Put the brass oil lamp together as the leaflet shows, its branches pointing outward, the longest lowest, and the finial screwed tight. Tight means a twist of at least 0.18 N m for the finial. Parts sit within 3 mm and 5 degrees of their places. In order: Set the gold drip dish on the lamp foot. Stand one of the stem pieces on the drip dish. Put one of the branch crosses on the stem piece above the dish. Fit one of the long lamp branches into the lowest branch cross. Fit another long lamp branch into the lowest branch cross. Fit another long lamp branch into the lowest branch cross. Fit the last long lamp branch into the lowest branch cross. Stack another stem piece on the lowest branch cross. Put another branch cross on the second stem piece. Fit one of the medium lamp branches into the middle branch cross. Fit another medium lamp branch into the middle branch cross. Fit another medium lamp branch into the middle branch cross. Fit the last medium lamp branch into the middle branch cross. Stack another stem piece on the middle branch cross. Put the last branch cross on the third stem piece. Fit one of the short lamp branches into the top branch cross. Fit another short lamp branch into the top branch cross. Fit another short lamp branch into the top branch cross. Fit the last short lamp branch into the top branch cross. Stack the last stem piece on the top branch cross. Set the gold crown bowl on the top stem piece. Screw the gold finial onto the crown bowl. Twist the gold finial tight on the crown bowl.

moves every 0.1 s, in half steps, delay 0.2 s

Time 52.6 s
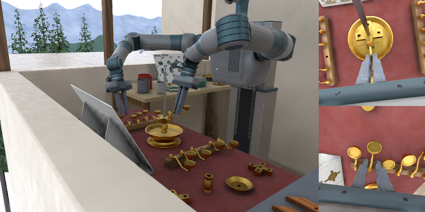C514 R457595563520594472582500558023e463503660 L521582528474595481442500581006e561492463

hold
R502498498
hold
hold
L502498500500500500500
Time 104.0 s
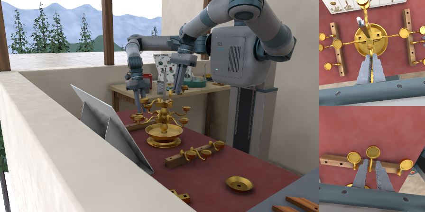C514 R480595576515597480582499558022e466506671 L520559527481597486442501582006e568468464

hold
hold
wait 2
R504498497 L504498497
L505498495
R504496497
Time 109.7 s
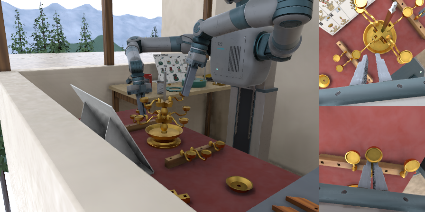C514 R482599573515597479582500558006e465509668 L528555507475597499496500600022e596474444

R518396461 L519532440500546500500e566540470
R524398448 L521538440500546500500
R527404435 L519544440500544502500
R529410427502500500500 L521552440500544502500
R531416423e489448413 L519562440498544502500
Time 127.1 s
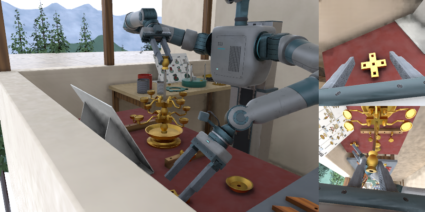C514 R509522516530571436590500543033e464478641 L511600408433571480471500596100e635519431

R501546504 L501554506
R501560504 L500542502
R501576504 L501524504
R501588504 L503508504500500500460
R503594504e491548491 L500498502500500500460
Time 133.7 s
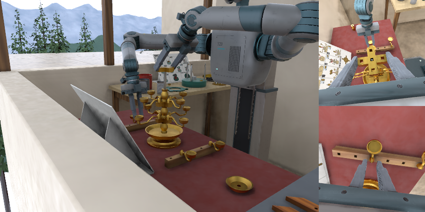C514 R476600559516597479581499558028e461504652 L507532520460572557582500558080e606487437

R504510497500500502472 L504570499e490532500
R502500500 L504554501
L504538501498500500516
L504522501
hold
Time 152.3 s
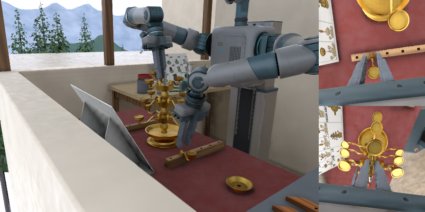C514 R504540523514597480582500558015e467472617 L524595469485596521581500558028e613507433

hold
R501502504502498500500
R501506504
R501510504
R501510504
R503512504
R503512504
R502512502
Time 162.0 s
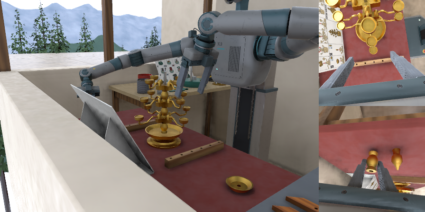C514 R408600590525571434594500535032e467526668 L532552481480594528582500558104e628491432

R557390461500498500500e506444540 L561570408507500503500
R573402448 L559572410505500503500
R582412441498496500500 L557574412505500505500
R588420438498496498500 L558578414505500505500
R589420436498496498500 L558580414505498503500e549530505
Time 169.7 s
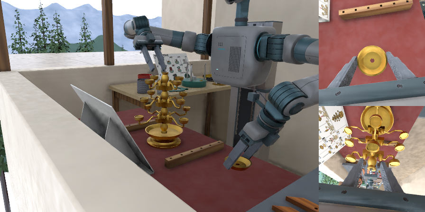C514 R498532532536575444584501555048e463489654 L561588436471588538580500560083e660510433

R440536568514460512500 L448410585502494500500
R440538570514460514500 L448412587
R438540570512460514500 L448412587500494502500
R436542568513460516500 L448414585e450468493
R436546568513460516500 L446414585500494502500e443464495
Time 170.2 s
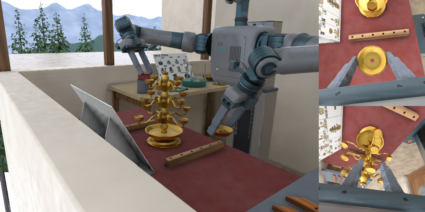C514 R484540546543583465562501578048e462493655 L549568454470588537578500563083e655504432

R435546566511460517500 L446414585e437460495
R433550567511460517500 L448414587502494500500e435458498
R433548567509460519500 L448412587502494500500e429454501
R433550567507460519500 L448414585e426452503
R433552567505460519500 L448414585500496502500e424450507
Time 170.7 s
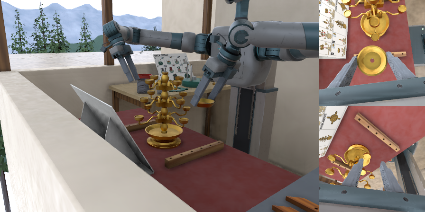C514 R469551561541590484535500594048e462495655 L537549473468588536575500566083e642494431

R431554565505460519500 L448414585500494502500e421446512
R431554563505460519500 L448414587e420444516
R433554563503460520500 L448414587500494500500e416442521
R433554563501460520500 L448416587e415440527
R433556563499460520500 L445426589500494500500e412442532
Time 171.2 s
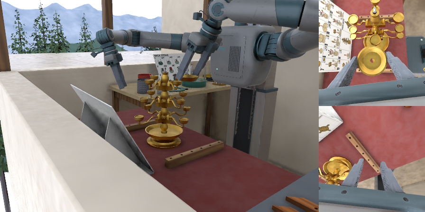C514 R453563575530595498504501600048e462499657 L524530492466588534572500569083e624481434

R430556561499460520500 L442438596e408448536
R430554559499460518500 L438462600e405456541
R430554559497462519500 L440486598e409468540
R432554559495462519500 L453514578502500502500
R432554559495460519500 L470530553
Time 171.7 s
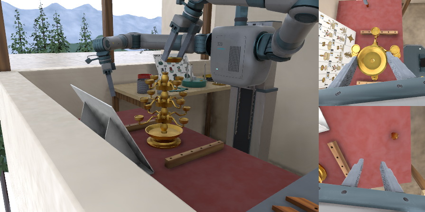C514 R437576589516599504472501596048e463503663 L510518513466588533570500571083e603469443

R436554556493460519500 L488526526
R439554550493464517500 L499514508
R451552540494472513500
R466548527495480509500 L504498499
R484532515
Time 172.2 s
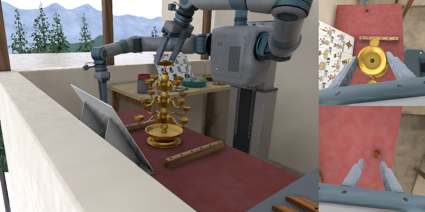C514 R422589601503600501446500584048e466509671 L506523520465587534570500571083e597470445

R495514505499496504500
hold
hold
hold
hold
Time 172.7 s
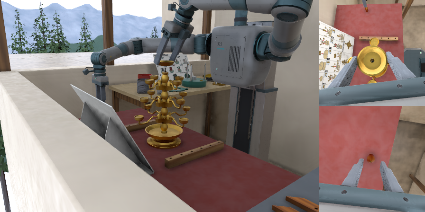C514 R419594603500600500442500581048e467511673 L506523520465587534570500571083e596470445

hold
R504496497 L506498497
R505494495
L506498497
R504496497
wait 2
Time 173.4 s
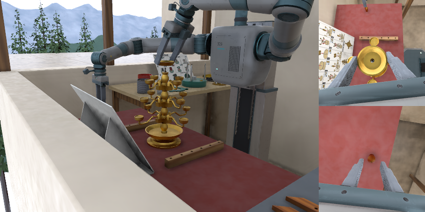C514 R420594602500600500442500582048e467510673 L506523520465587534570500571083e597470445

L502500500
L502504500
L504510499
L504512499
L504512499500498500500
L502510500
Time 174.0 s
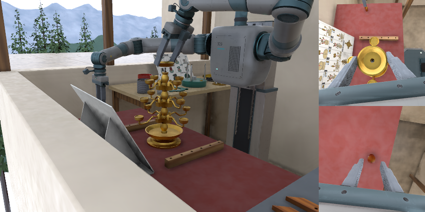C514 R420594602500600500442500582048e467511672 L506525520466587534570500571083e597471445

L502510500
L504510501
L504510501
L504510499
L504510499
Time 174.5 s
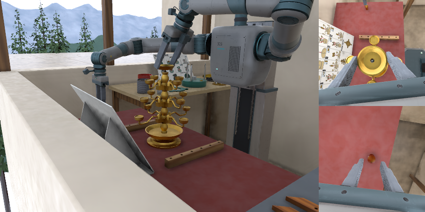C514 R420594602500600500442500582048e467511672 L506528520465588534570500572083e596472444

L504510499
L504510499
L502508500
hold
hold
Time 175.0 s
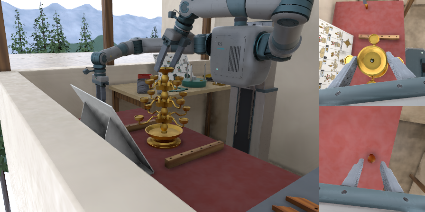C514 R420594602500600500442500582048e467511673 L506530520465588534570500572083e596473444

R502520500e497500490 L504502499500500498517
R504542497e496514486
R504558497e495524483
R504560497e495524483
R504550499e496520484
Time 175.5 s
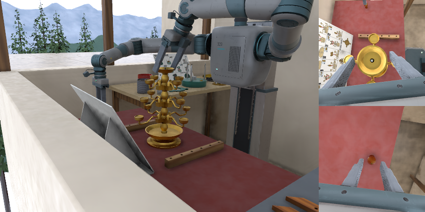C514 R420600602500600500442500582048e466512671 L506531520466588534570499572100e596474444

R504536499e496516486 L504496497
R502516500500500500500e499512492 L509480493
R502506500500500500460 L518462483
R502500500500500500460 L533448467500502502500e543484487
R502498500500500500463 L549448450500504502500e563492478
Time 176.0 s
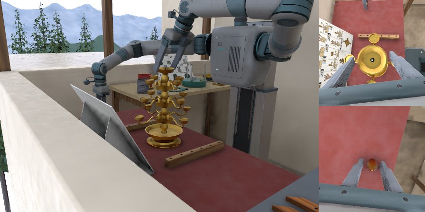C514 R420608602500600500442500582037e466515670 L507528519466588534570499572100e597473444

L560474430500506500500e576510470
L566506417500508500500
L567528411500510500500
R502492500 L569536411500510500500
R504474499 L572538412500510498500
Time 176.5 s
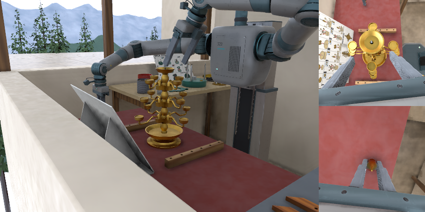C514 R420608602500600500442500582027e466515669 L520524503467587535573500568100e615476437

R504450499 L572536412500510498500
R509420493 L569536411500510498500e584544483
R518398485 L569536411500510500500e581538490
R534388469500498500500 L568536413500510500500e578532494
R548392456 L566536417500508500500
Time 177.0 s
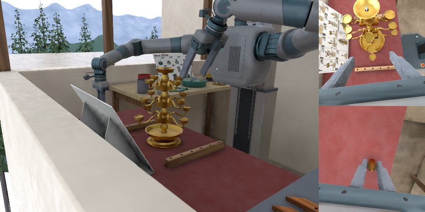C514 R421596601500600500442500582027e466511671 L535533483470587538578500562100e636487432

R562402442 L556530429500508498500
R571414433 L542522445
R576420428 L523512468
R576422428500498498500
R576422428e488460449 L504500499498500500500
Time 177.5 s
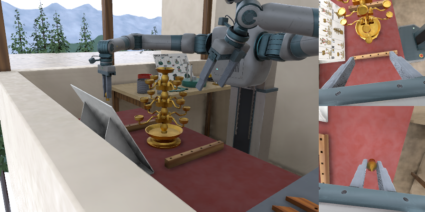C514 R434575588500600500441500581027e465503668 L546539468472587540581499558100e649493432

R578422429500498500500 L502498502
R578422429500498500500
R578422429
R578424427500498498500
R576422428
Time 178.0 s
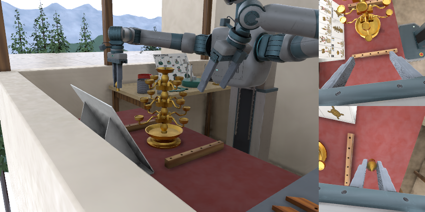C514 R452558572499600500440500580027e463494656 L547540468472588540581499558100e649494432

R576424430
R576422430500498500500e500450421
R578424429e503448417
R578422427500498500500e509444414
R578424429500498498500e513450413
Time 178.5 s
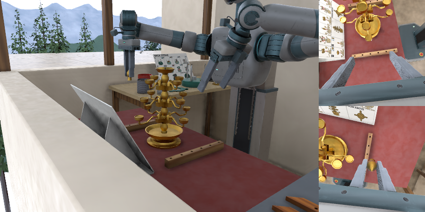C514 R469540555500600500439499580027e462483639 L547539468472588540581499558100e649493432

R576422430e519448414
R576424430
R578426427498498500500
R582434425
R585444422
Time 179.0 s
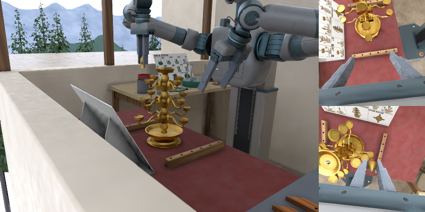C514 R487524538500600501438500579027e467471620 L547540468472588540581499558100e649493432

R587468422e538468403
R584492425e538478407
R566516439
R545532461
R522526483
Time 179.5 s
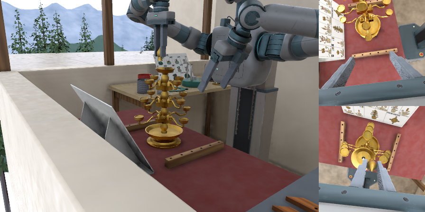C514 R505518521500600501438499578027e475464599 L547540467472588540581499558100e649493432

R510512497
R502500502
hold
hold
hold
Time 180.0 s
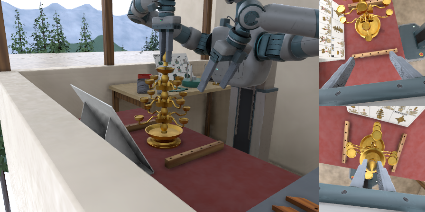C514 R508521518500600500438500578027e476465596 L547540468472588540581499558100e649493432

hold
R499498506 L499498504
R497498507 L499498506
R499498506
hold
R501498504
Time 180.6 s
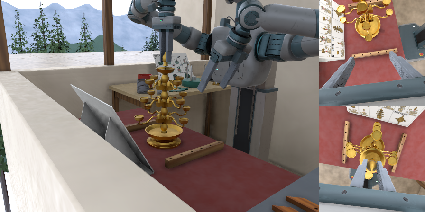C514 R508522518500600500438500578027e476466597 L547540468472588540581499558100e649493432

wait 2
R501500504
R501502504500498500500
R501506504
R503508504
R503510504
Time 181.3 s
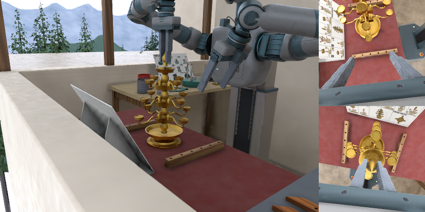C514 R507522518500600500438500578027e475466597 L547540468472588540581499558100e649493432

R501512504
R501512504
R501510504
R501508504
hold
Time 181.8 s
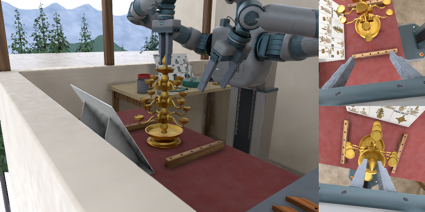C514 R508525519500600500437500578027e475468597 L547540468472588540581499558100e649493432

hold
R501500504500500500506
hold
R501500504500504500500
R501500504500536500500
